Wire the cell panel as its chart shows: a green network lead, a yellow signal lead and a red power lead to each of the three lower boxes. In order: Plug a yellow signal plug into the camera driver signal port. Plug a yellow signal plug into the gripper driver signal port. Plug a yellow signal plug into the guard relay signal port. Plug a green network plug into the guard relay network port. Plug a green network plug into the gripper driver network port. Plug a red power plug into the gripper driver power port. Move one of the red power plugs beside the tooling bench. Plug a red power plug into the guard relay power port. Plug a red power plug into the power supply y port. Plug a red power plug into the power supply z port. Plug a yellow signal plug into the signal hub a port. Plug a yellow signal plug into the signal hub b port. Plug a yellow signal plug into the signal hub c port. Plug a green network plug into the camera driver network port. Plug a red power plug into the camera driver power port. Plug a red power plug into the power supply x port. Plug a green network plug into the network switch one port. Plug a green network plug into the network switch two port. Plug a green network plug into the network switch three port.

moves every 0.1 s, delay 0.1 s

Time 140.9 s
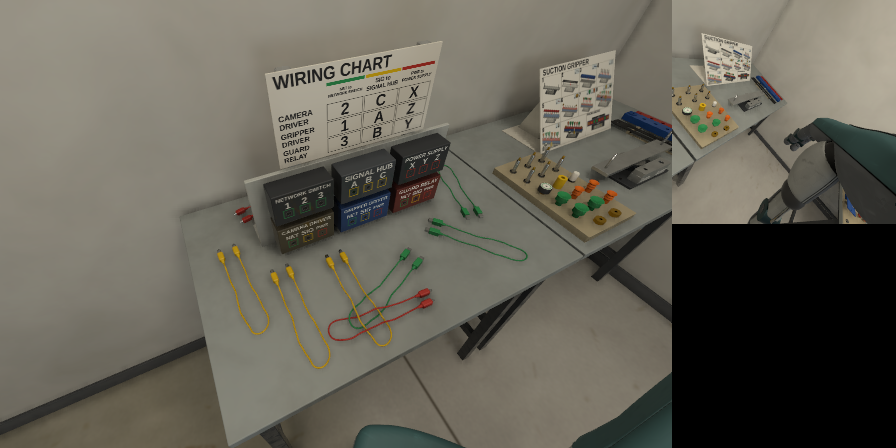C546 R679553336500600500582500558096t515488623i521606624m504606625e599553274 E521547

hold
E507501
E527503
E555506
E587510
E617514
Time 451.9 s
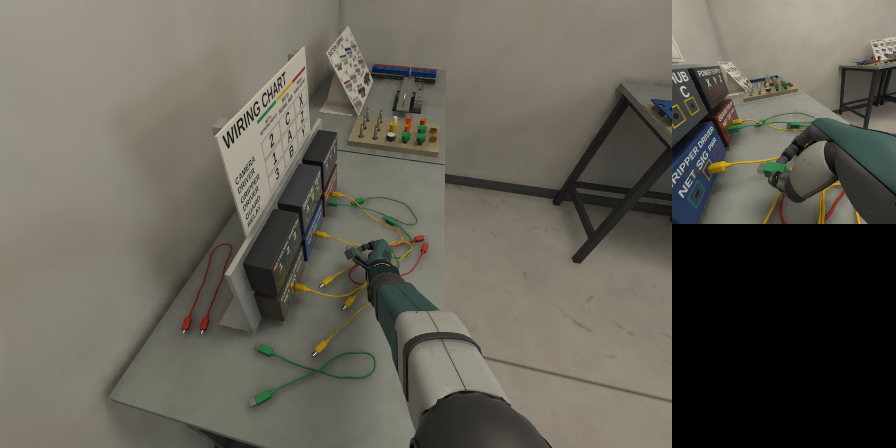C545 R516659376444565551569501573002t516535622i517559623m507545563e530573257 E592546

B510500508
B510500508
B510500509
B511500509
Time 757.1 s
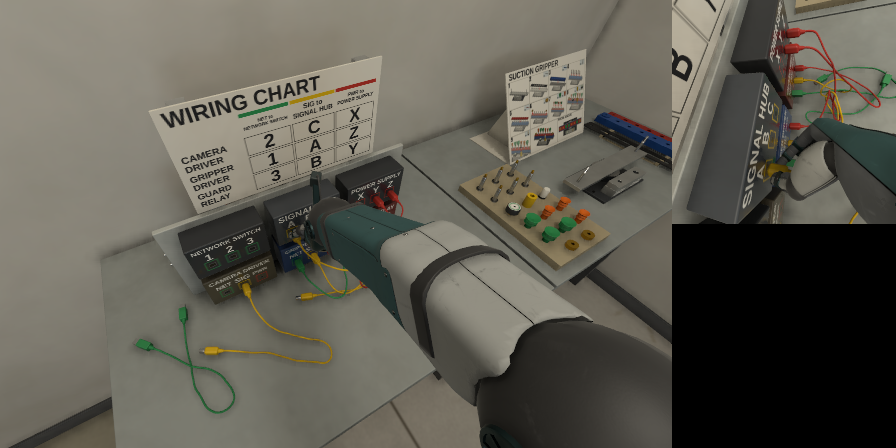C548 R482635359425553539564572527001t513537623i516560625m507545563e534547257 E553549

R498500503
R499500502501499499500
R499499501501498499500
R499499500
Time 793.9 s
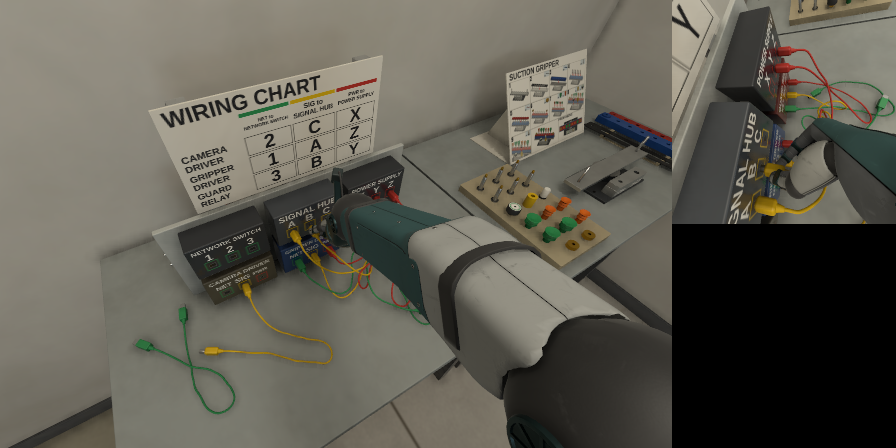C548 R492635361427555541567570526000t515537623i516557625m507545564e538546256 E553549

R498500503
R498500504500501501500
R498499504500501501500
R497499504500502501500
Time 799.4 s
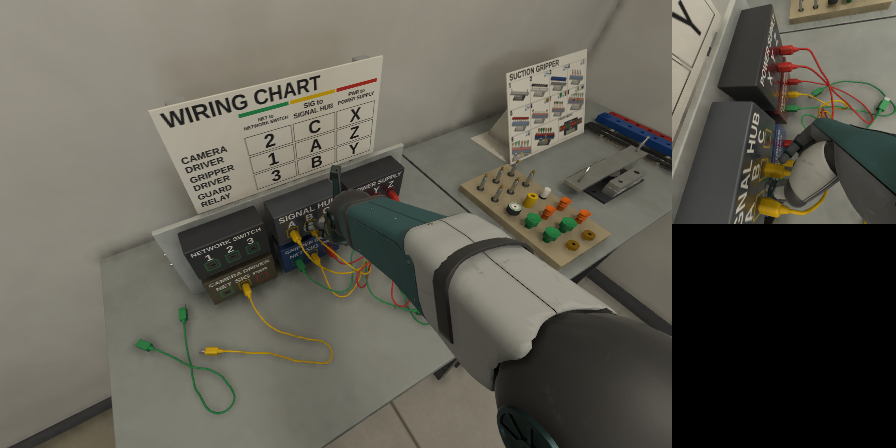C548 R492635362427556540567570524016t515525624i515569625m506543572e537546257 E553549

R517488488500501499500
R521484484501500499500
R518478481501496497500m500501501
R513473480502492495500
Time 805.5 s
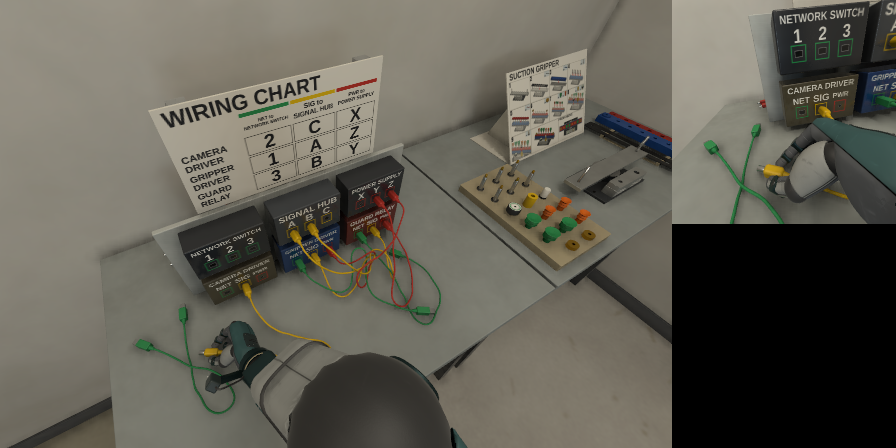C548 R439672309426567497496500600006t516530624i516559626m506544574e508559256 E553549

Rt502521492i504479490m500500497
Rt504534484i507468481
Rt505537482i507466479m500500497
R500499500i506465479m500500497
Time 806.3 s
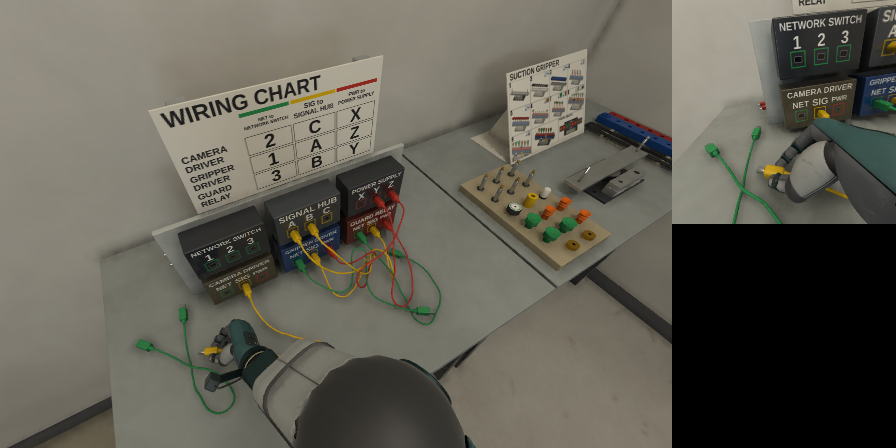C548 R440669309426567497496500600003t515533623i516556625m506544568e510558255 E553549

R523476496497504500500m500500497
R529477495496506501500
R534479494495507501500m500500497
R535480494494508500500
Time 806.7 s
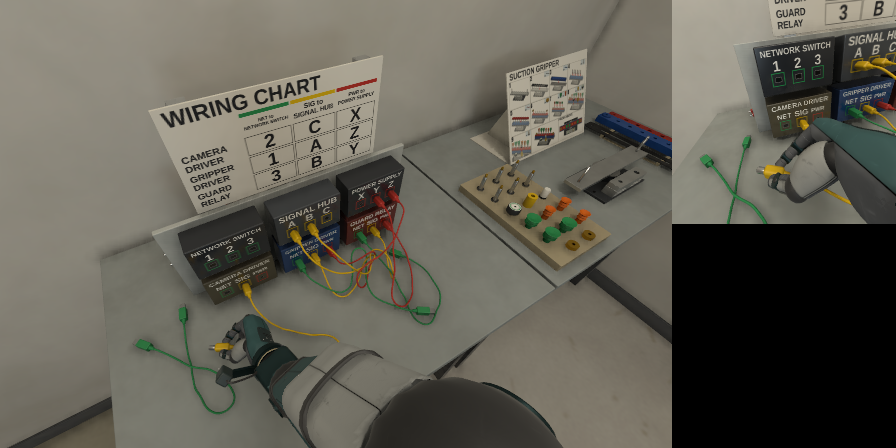C548 R450659307425567499503505600003t515533623i516556625m507544565e518549249 E553549

R536481497493509500500
R535481500493510501500
R535479504494511502500
R535477507494512503500
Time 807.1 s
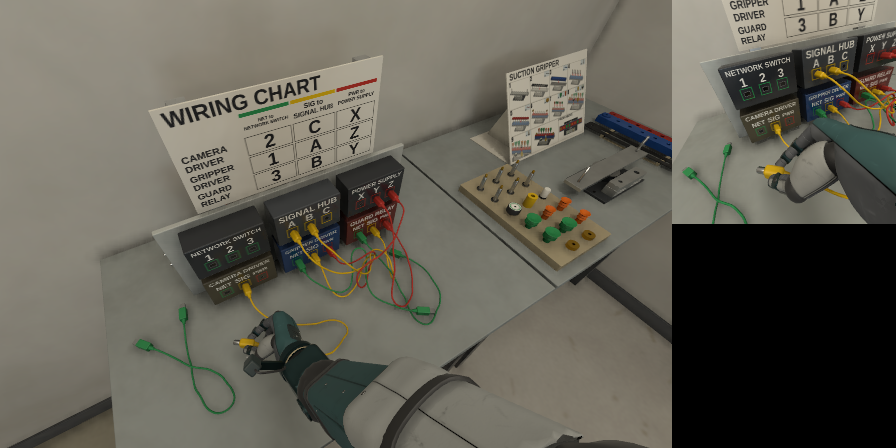C548 R464651306425566502516515598003t515533623i516556625m507544563e530541241 E553549

R536477509494513503500
R537479510493514504500
R537481511493515504500
R536482512493515505500
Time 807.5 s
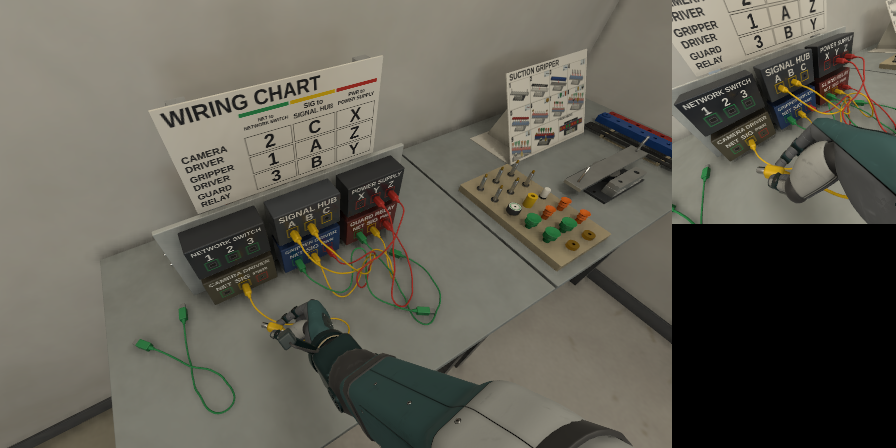C548 R479642310422562511533525591003t515533623i516556625m507544563e541536232 E553549

R536483513494516505500
R535484514494516505500
R534486516493516506500
R533488518493516506500
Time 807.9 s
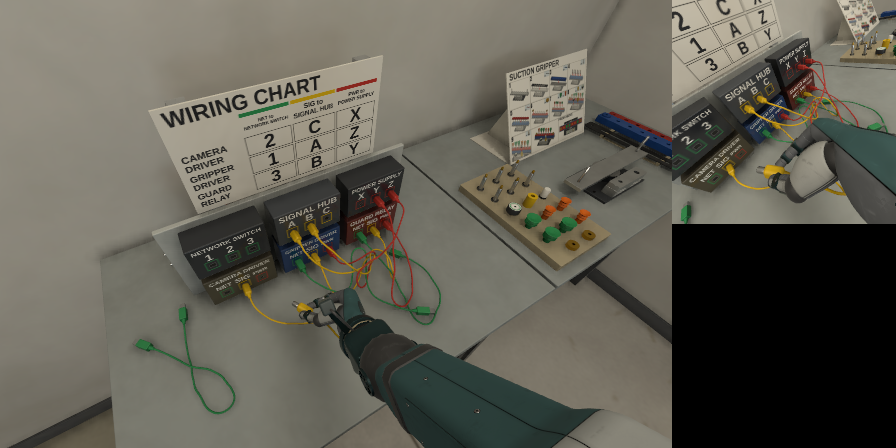C548 R493635316421557523550536579003t515533623i516556625m507544563e548534225 E553549

R532490522493516506500
R530491526494516506500
R528493531494516505500
R525494534494515505500
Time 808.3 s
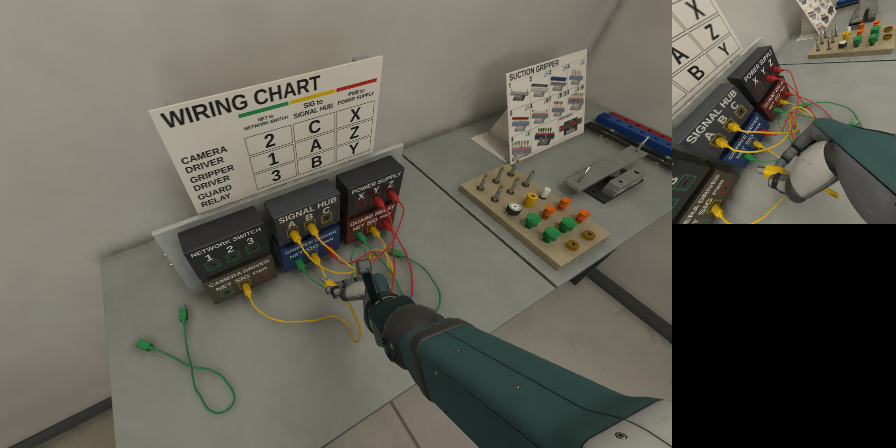C548 R505630325423553536562548562003t515533623i516556625m507544563e550533223 E553549

R521494535494514505500
R517495535494512504500
R509499537493509503500
R500504539493506502500
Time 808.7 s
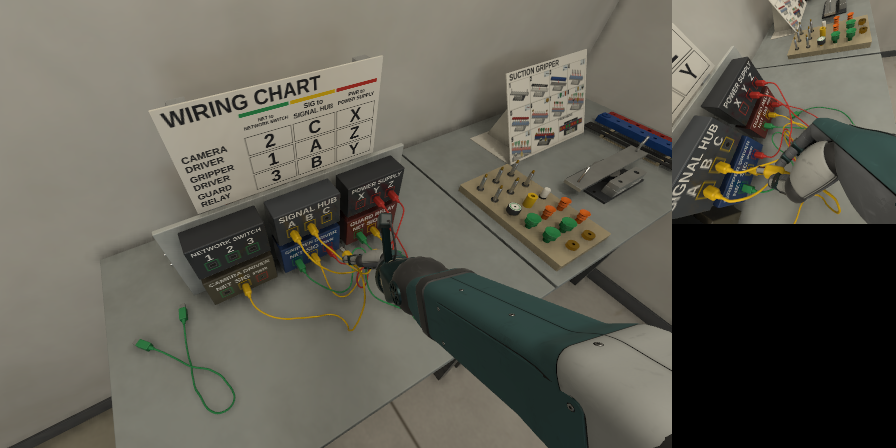C548 R512628340427552545569558544003t515533623i516556625m507544563e549534231 E553549

R493507540494504501500
R490508537495502500500
R487509533496501501500t507536482m500501499
R486510528
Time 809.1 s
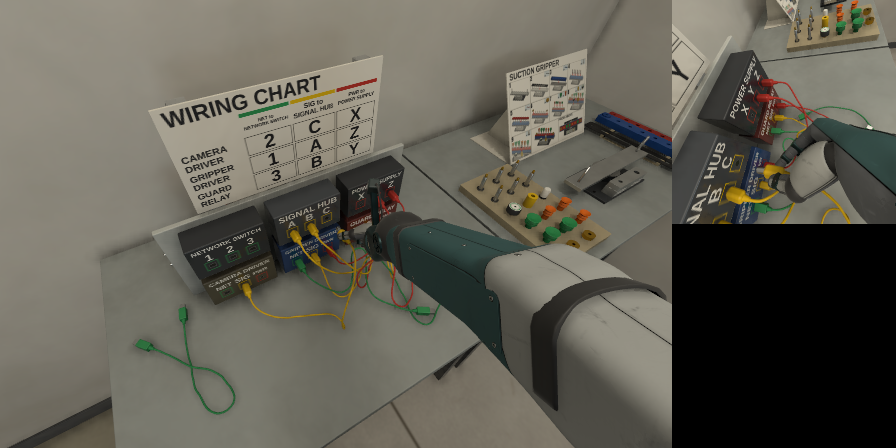C548 R509631356429555543570562536003t515533623i516556625m507544563e545539246 E553549

R488509521
R492506513500500501500
R496503505
hold
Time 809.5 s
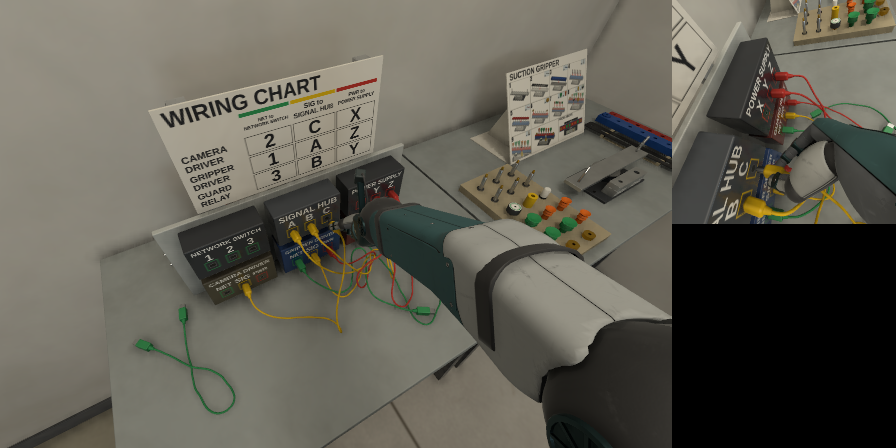C548 R504635364428555543569563534003t516533624i516556625m507545563e542544255 E553549

R500500500
hold
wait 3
R499501500499501501500
R498502500498502501500
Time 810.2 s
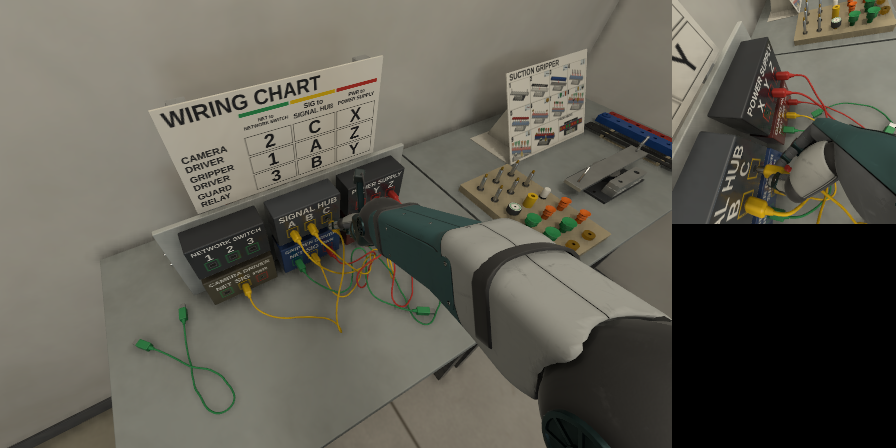C548 R504635364428555543569563534003t516533624i516556625m507545563e542545255 E553549

R498503501
R498502502499501501500
hold
hold
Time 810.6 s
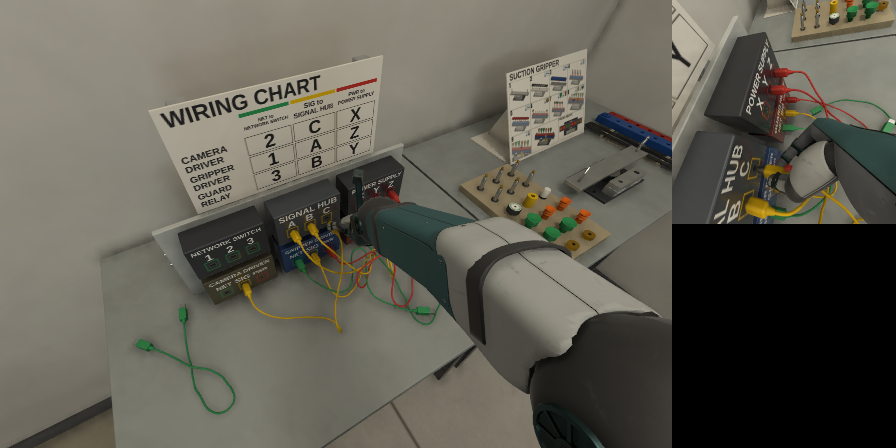C548 R503636364429555543569565532003t516533624i516556625m507545563e541545256 E553549

hold
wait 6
R501500501
R500500501
hold
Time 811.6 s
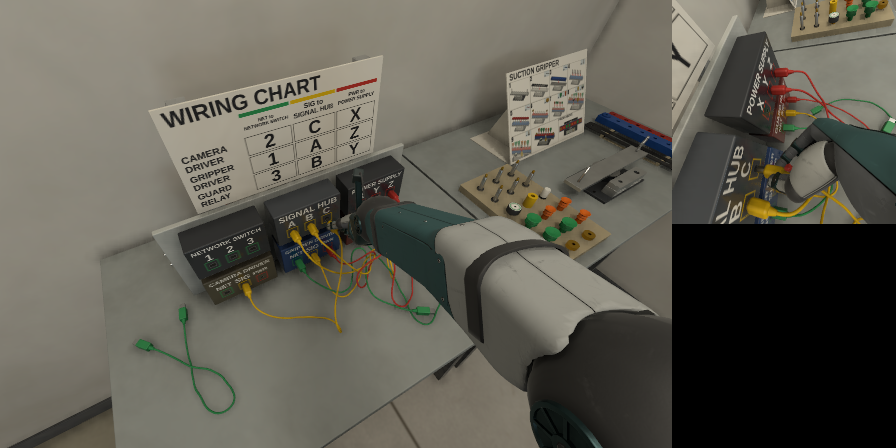C548 R503636365429555543569565531003t516533624i516556625m507545563e541545257 E553549

hold
R500499500
R499499501
R499500502
hold
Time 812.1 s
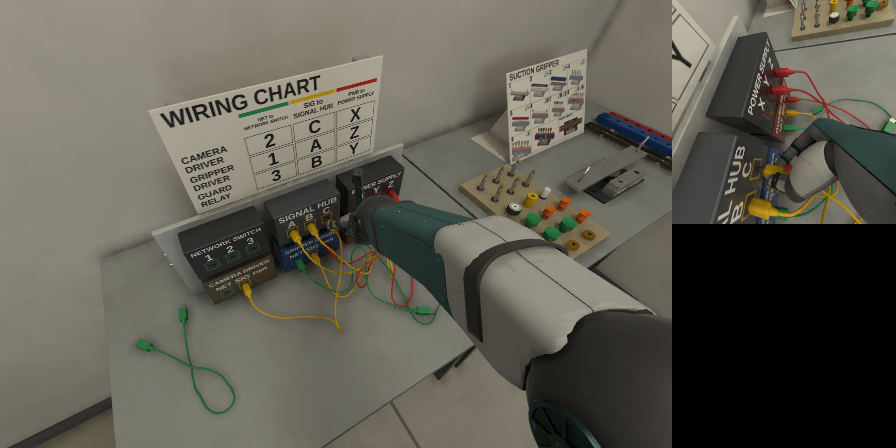C548 R503636365428555543569565531003t516533624i516556625m507545563e541545257 E553549

R500501501
hold
R499501501
hold
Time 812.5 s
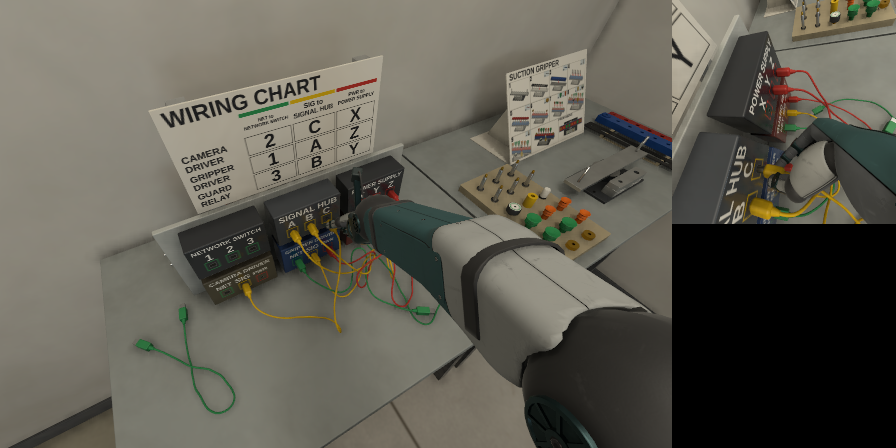C548 R502636366428555543569565531003t515533624i516556625m507545563e541546257 E553549

hold
R500500502
hold
R499500502
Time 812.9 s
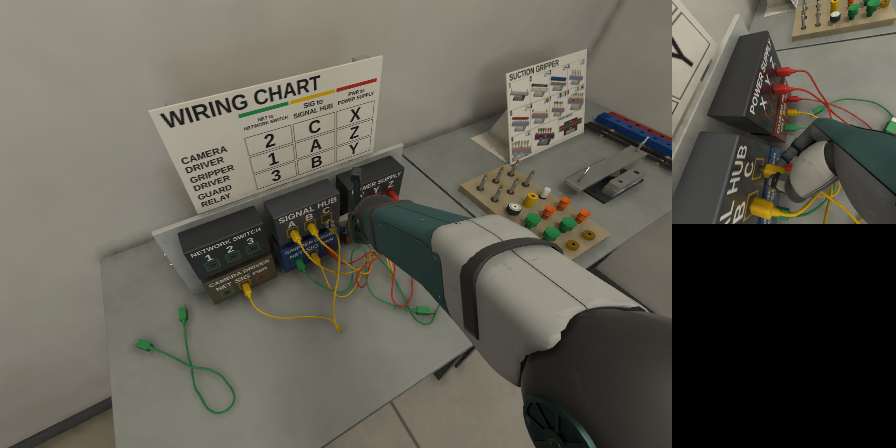C548 R502636366428555543569565531003t515533624i516556625m507545563e541546258 E553549

R499500502
R499500503
hold
R500500500
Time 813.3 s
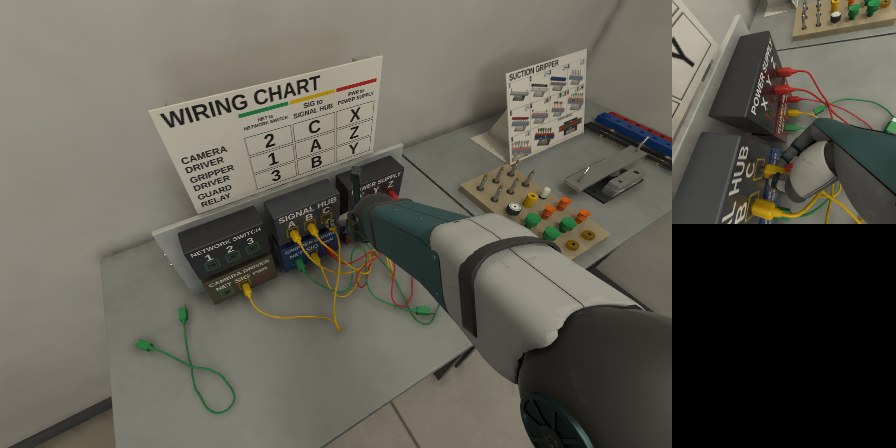C548 R502636366428555543569565531003t515533623i516556625m507545563e541546258 E553549

hold
Rt507536482i507466480
hold
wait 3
R501500500
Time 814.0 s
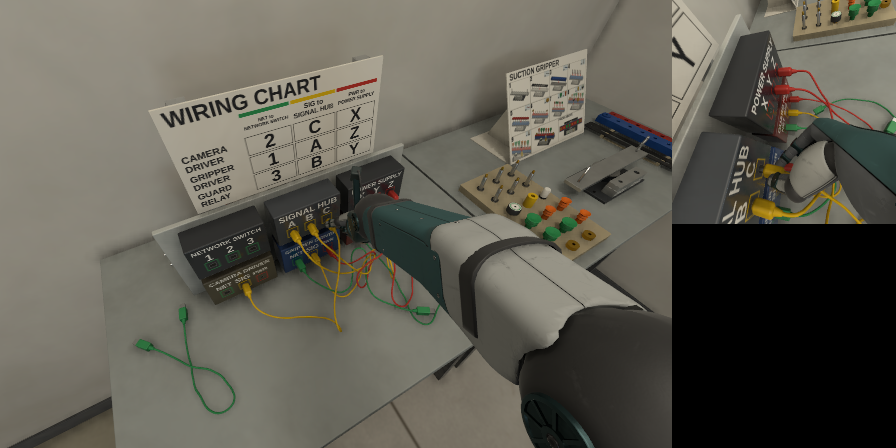C548 R502636366428555543569565531003t516533624i516556625m507545563e541546258 E553549

R501499500500501500500
R501500501
R501500501499501501500
R500501501
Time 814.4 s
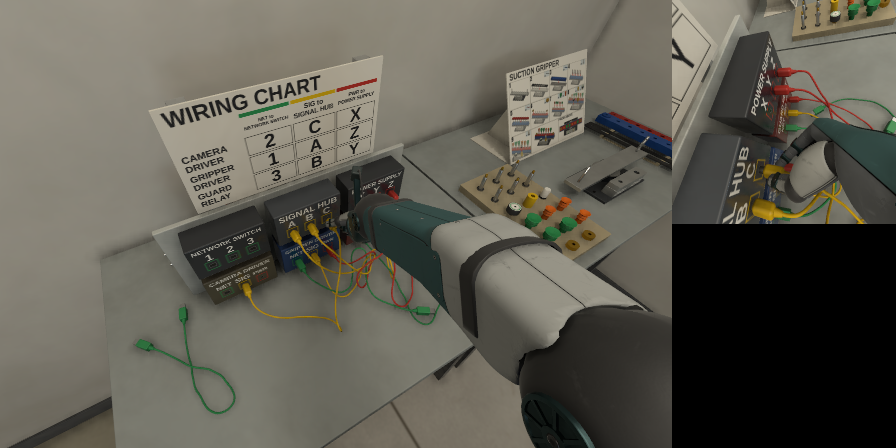C548 R502636366429555544569566531003t516533624i516556625m507545563e541546258 E553549

R499501501500501501500
R499500502500501501500
R500500503
R499500504500501501500
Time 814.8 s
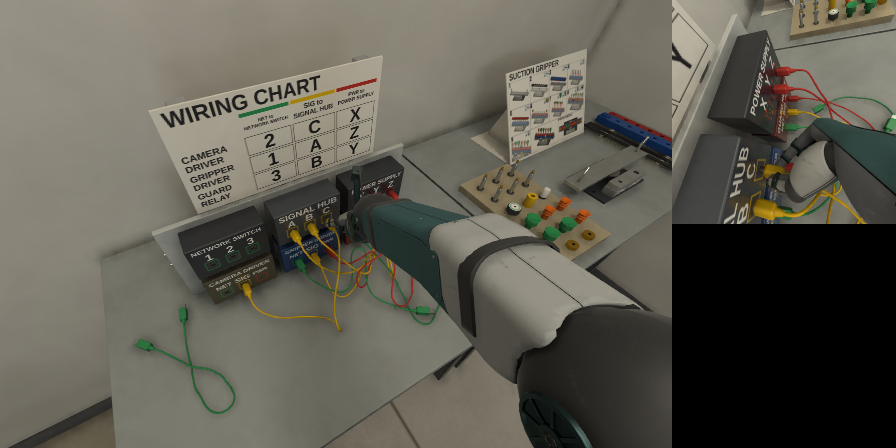C548 R502636367429554545569566530003t515533624i516556625m507545563e541546258 E553549

R499500504500502501500
R499500504
R499500504499501501500
R498500504
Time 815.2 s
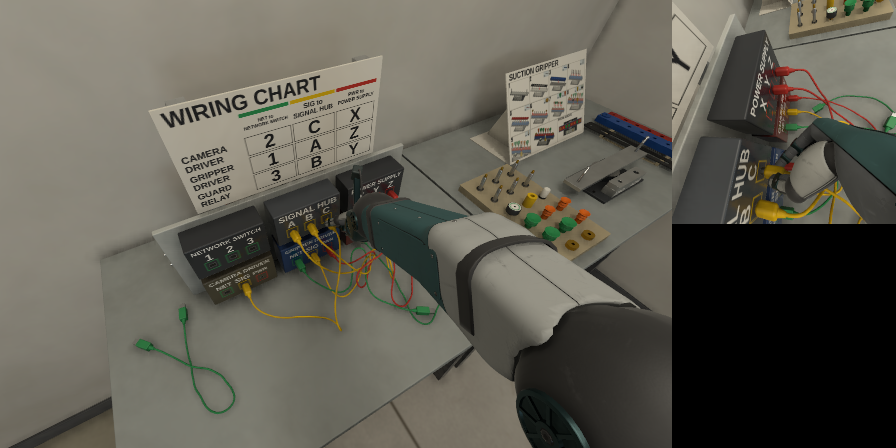C548 R502636367429553546568567528003t514533623i516556625m507545563e540547259 E553549

R498500505500501501500
R498500506500501501500
R498501506500501501500t510536482
R497501506
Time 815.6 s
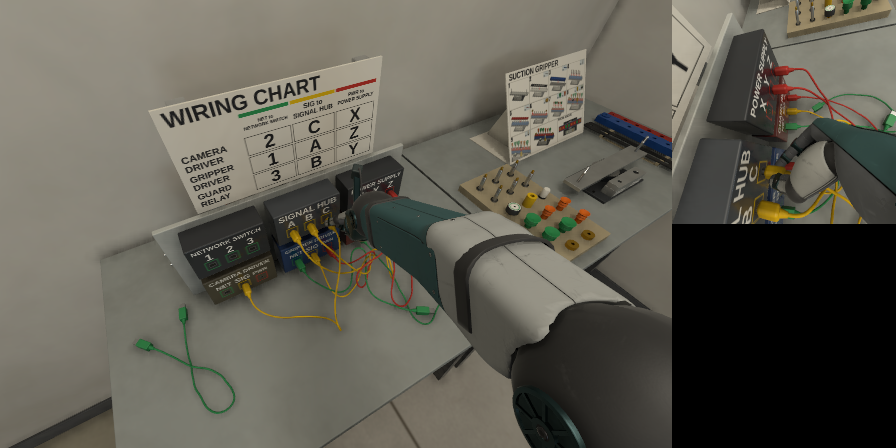C548 R502636368429553546568568527003t513533623i516557625m507545563e540547259 E553549

hold
R497501506
hold
R497501505
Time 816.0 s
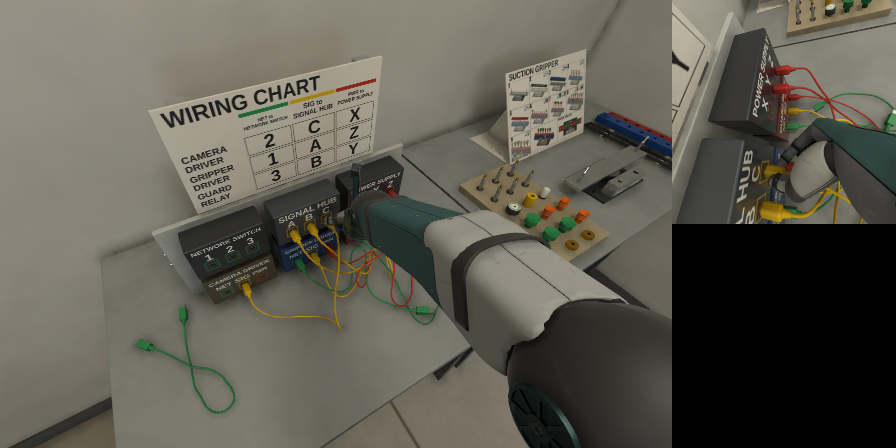C548 R501636369429553546568568526003t514533623i516557625m507545563e540547260 E553549

R497501506
hold
R497501506
hold
R497501506
hold
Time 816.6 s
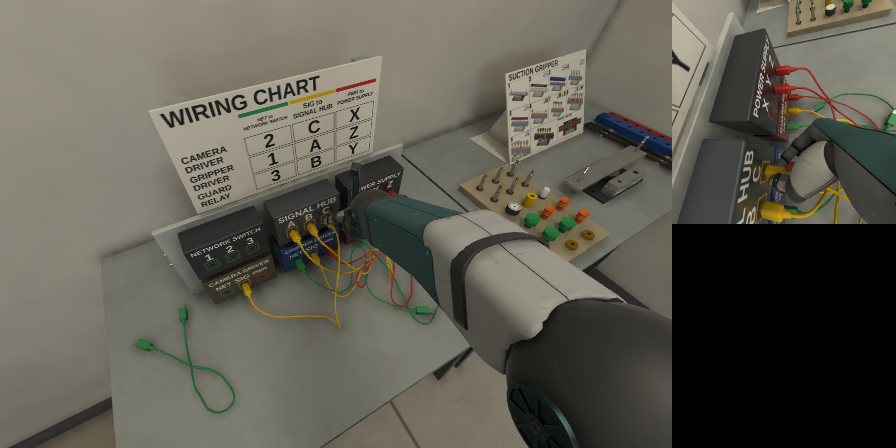C548 R501636369429553546568568526003t514533623i516557625m507545563e540547260 E553549

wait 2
R497501505
R497501504
R498501503
R499501502501499500500t511536481
R499501501
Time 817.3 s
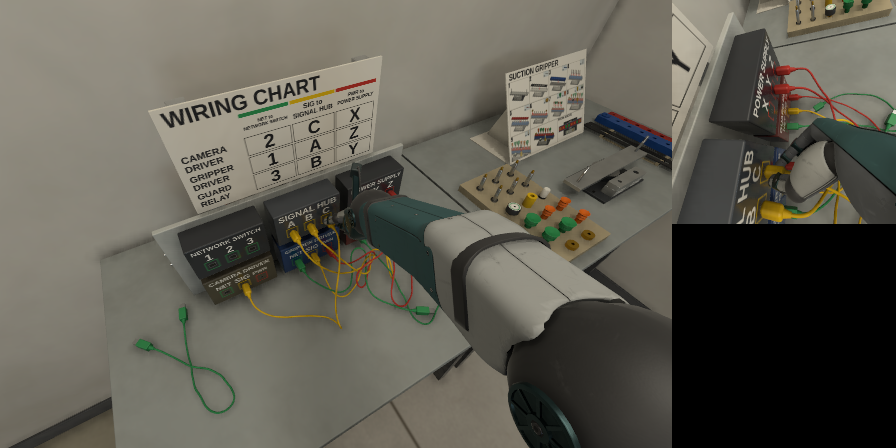C548 R501636368429553546568568526003t514533623i516557625m507545563e540547260 E553549

R499501501
R500500500
R500500499500499499500
R501500499
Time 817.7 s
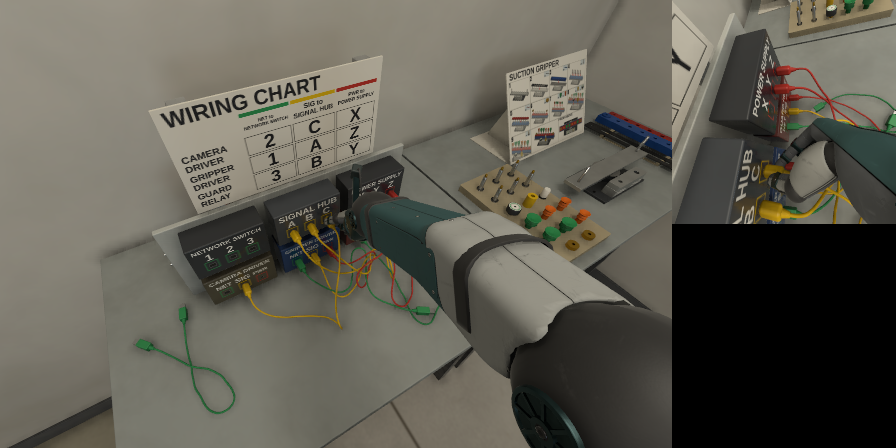C548 R501636368429553546568568528003t516533623i517557625m507545563e540547259 E553549

R501500498
R502500498
R502500497
R503500497500500499500
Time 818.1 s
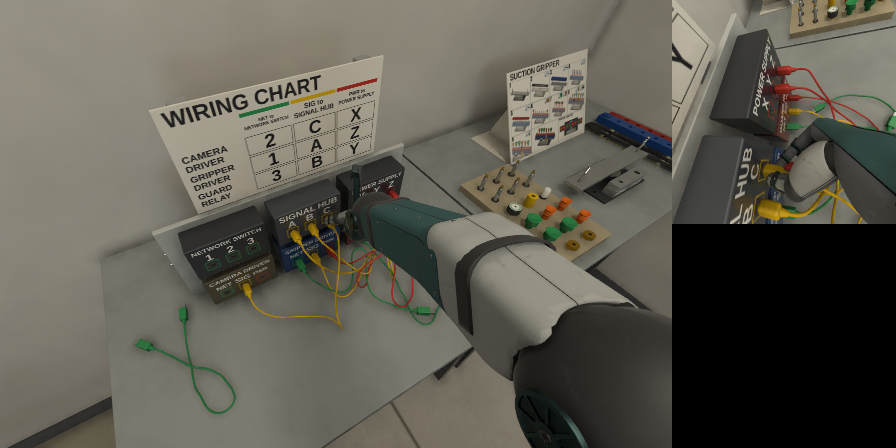C548 R502636367429553546568567529003t518533623i517557625m507545563e541546258 E553549

R503500496
hold
R503500497499500500500t505536482i507466480
hold
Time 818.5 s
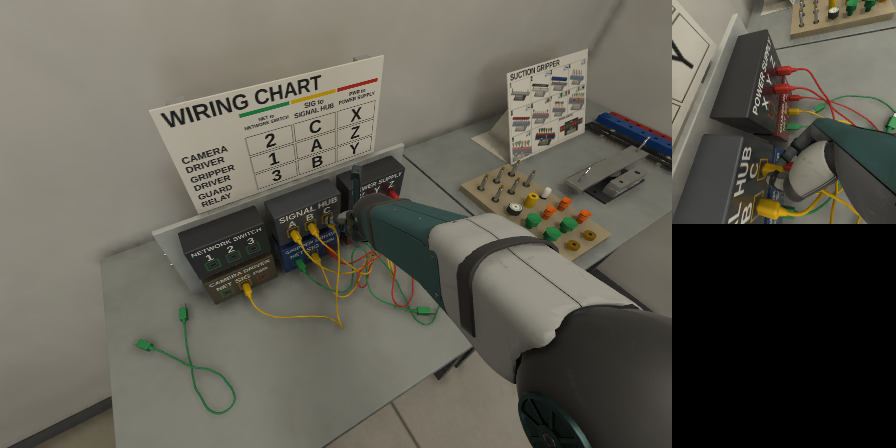C548 R502636367428553545568567529003t520533623i517557625m507545563e541546258 E553549

hold
R503500499
R502500501t503527489i505473487
Rt501510497i501490497
Rt501499500i500501500
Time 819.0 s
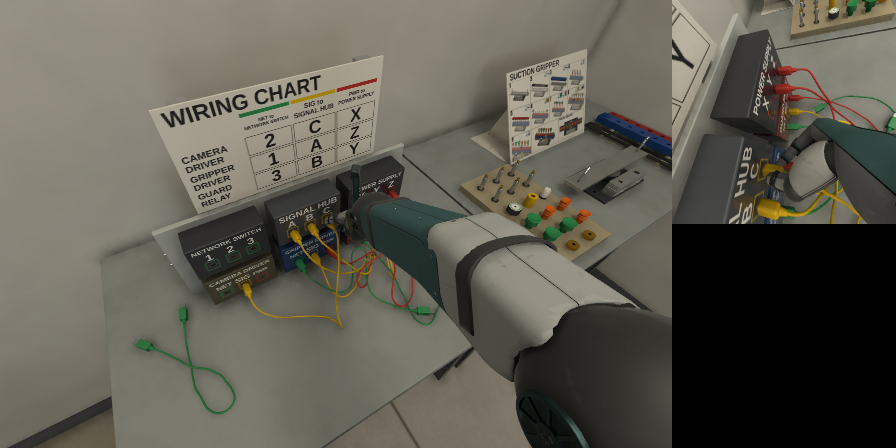C548 R501636367429554545568567529003t519533623i516557625m507545563e541547258 E553549

Rt501497500i500503500
Rt501496500i500504500
Rt499492500i500511499m500499505
Rt497493500i499509499m500499504
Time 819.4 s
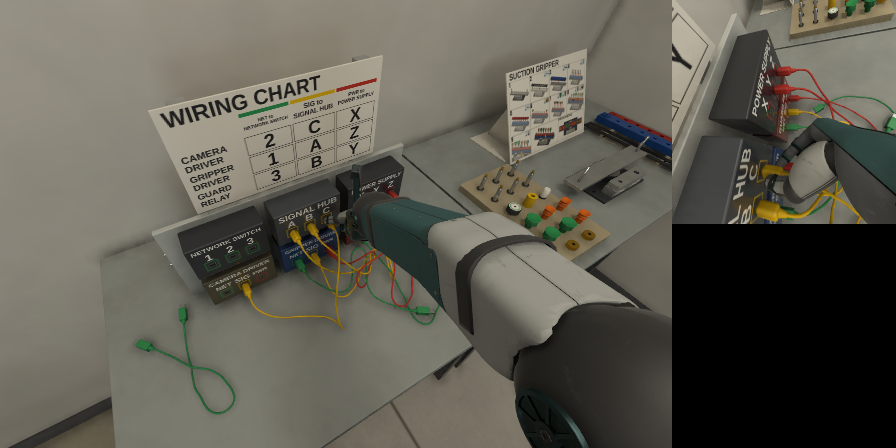C548 R502636367429554545569567529009t519529624i516560626m507545563e540547258 E553549

Rt497498501i499506500m500499507
R501499499m500499507
R504496497500500500500t499502500m500500503
R509492493t499501500i500499500m500500502
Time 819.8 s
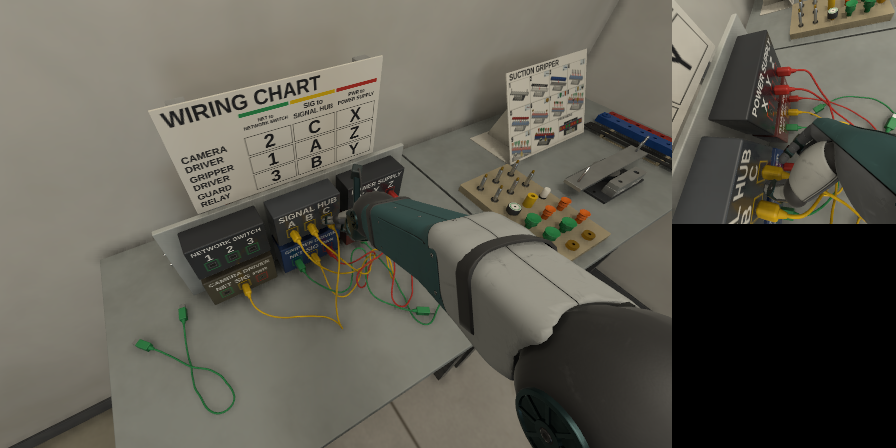C548 R502636367429554545569567529017t516524625i515569625m507543570e541546258 E553549

R516489486500501499500m500500502
R520486481
R518478479501498497500m499500502
R514470479501494495500
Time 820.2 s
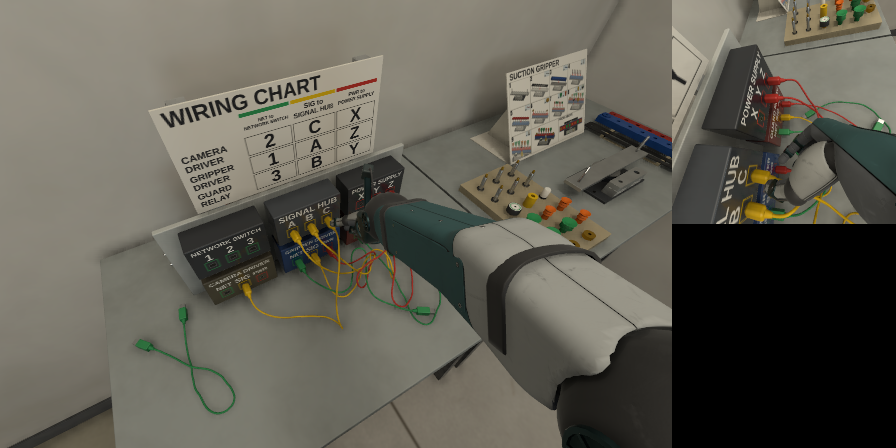C548 R508631362430554546570566528016t515525624i515569625m507543573e544543252 E553549

R507469482501490493500
R500473485502487492500
R492483485502485491500
R486493480503484492500
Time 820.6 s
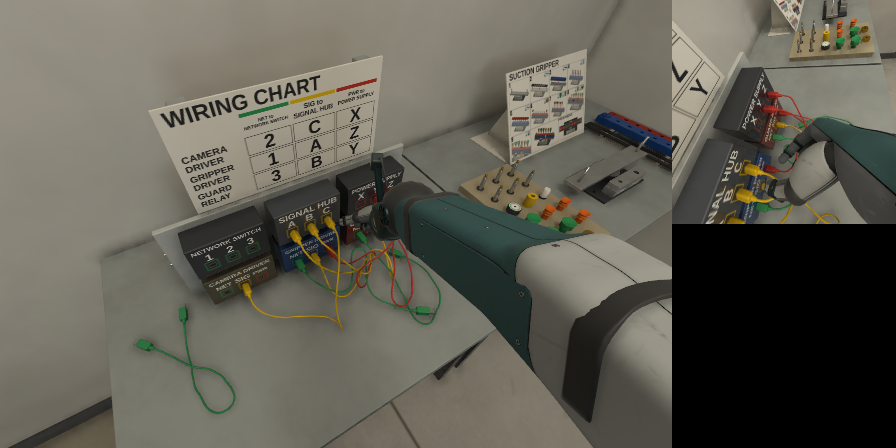C548 R511620354430560539571559539016t515525625i515569625m506543574e547538241 E553549

R480499474504485494500
R475502470504485495500
R469504469505484496500
R466506470505484496500
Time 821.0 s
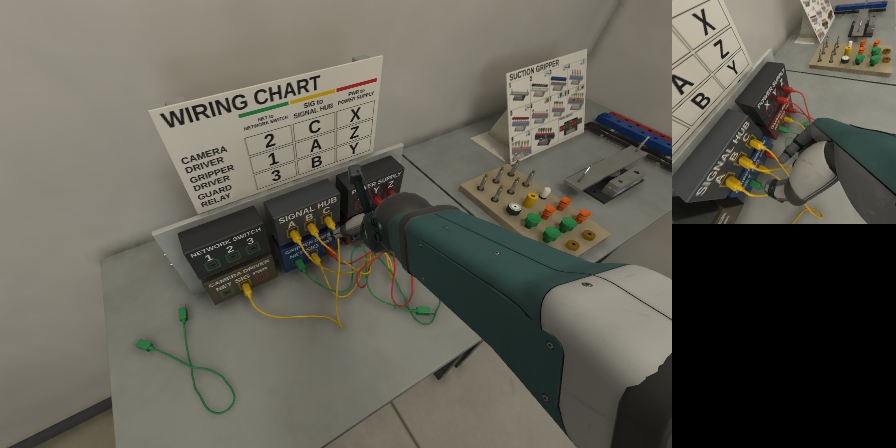C548 R504619344429565526566549557016t515525625i515569625m506543574e547535234 E553549

R466507472506484496500
R467507474506485497500
R468508478506485497500
R467510482506485496500
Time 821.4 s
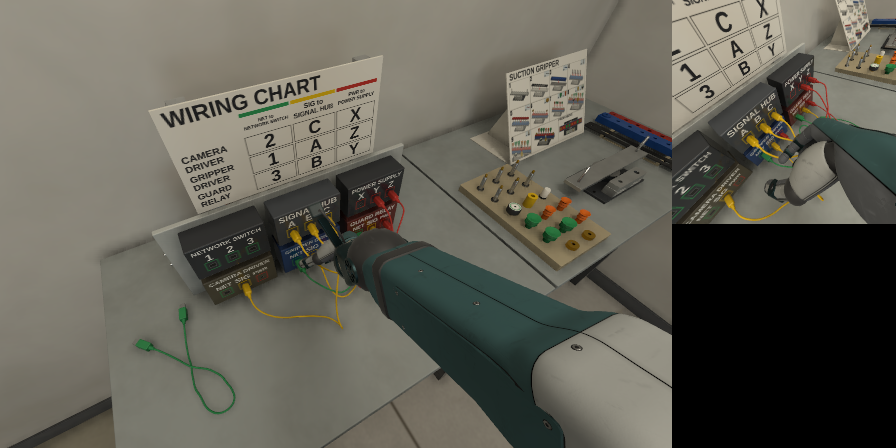C548 R491621332428567516553540574016t515525625i515569625m506543574e547534229 E553549

R467513485507485496500
R468516486508485496500
R469520486508485497500
R471524486508486497500
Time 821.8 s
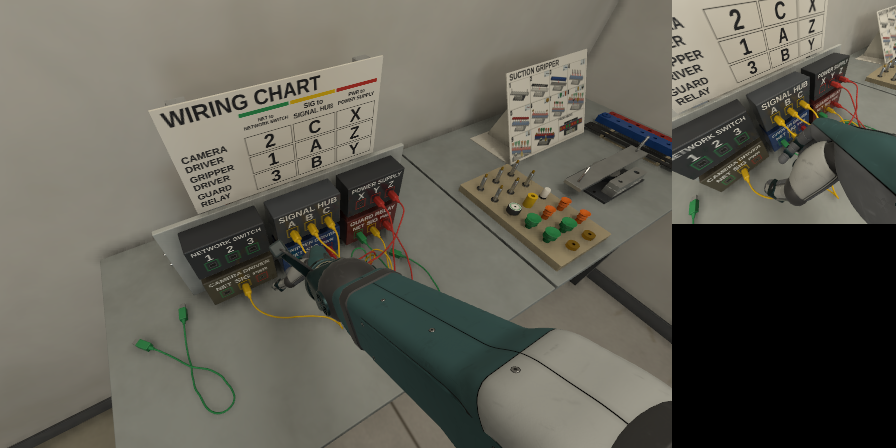C548 R478627325429570507537529588016t515525625i515569625m506543574e544535231 E553549

R473525487507487497500
R476523489507489498500
R482519492506492499500
R488514495504494499500
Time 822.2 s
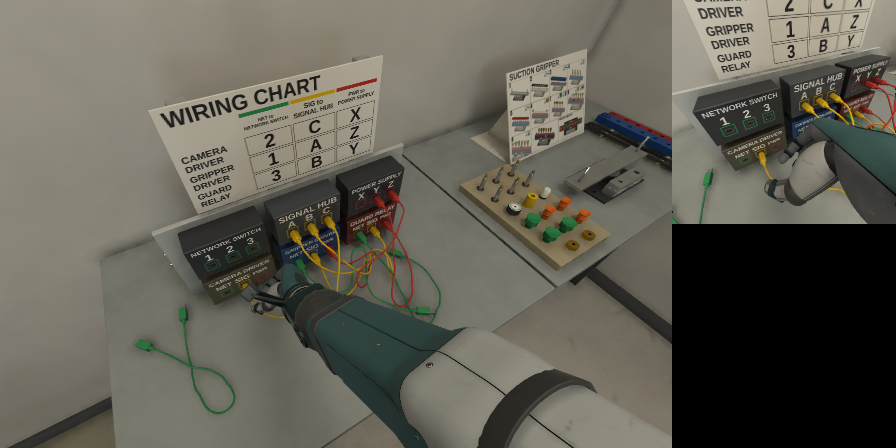C548 R467637320432573501521518596016t515525625i515569625m506543574e538537236 E553549

R493507497
hold
hold
hold
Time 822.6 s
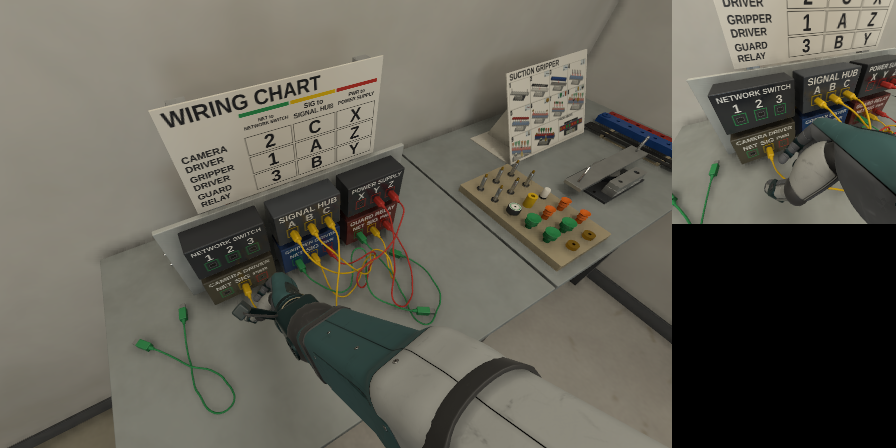C548 R464641319433574501516514598016t515525625i515569625m506543574e535539239 E553549

B498500499
B490500497
B479500492
B468500486
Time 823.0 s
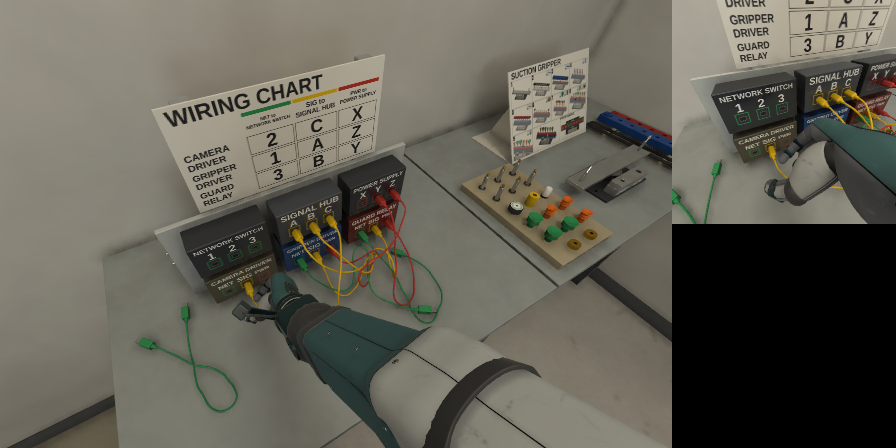C548 R464641319432574500516514598016t515525625i515569625m506543574e535539239 E553549

R499500499 B459501480
B450502477
R501500500 B442502475
B436502476
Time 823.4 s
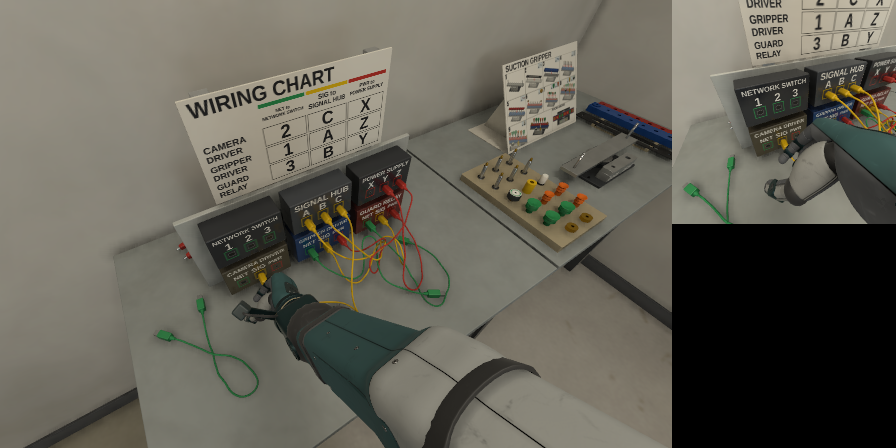C548 R464641319432574500516514598016t515525625i515569625m506543574e537539240 E553549

B433502475
B430503474
B430503475
B431502477
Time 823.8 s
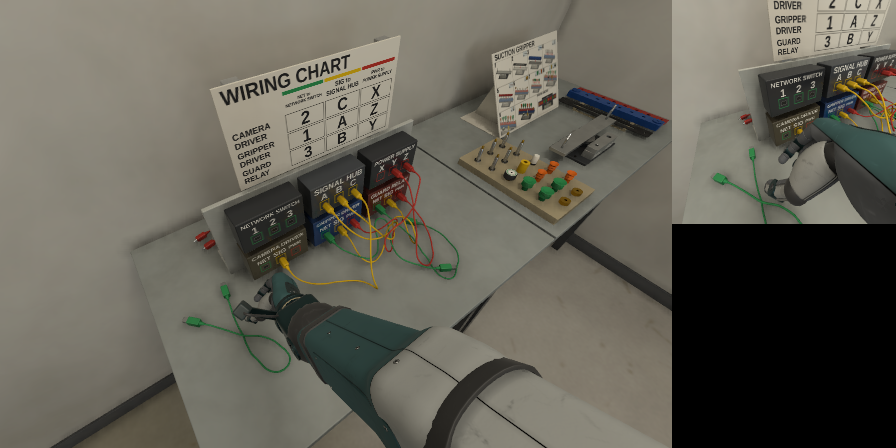C548 R464641319433574501516514598016t515525625i515569625m506543574e538539241 E553549

B435502479
B440502480
B446502482
R500500500 B455501486
